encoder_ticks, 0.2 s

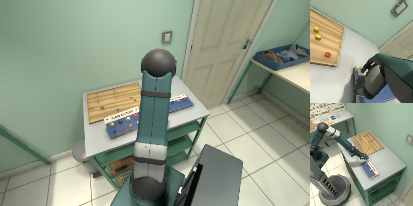R joints 68 33 116 -6 4, 280 -497 50, 4 2 -100, 32 -95 -1, 11, tips 17 28 106, 18 65 107, 7 43 73. Torso joints 655. Base. Head -60 46. Camera -20 103 748, 35 -60 -72, -87 -50 0
2821,2421,3372,1980,2097,11,17,28,106,18,65,107,7,43,73,655,0,0,2048,1364,2570

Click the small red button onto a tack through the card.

2753,2438,3338,1996,2069,11,17,28,106,18,65,107,7,44,74,655,0,0,2048,1365,2570
